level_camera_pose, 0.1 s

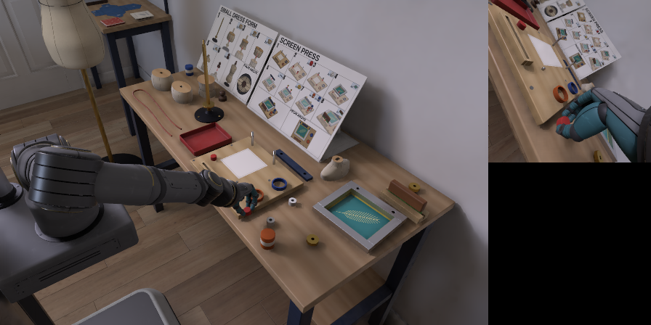R 3 712 660, 19 98 4, 62 -15 77, 14, tips 13 25 105, 18 51 105, 3 51 106. Base. Camera 762, 0 64 77, 100 0 0
R501678415519598504562485577014t500500500i500500500m500500500 B500500500

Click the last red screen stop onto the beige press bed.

R499672424536593512552470580000t500506499i500496499m500497499
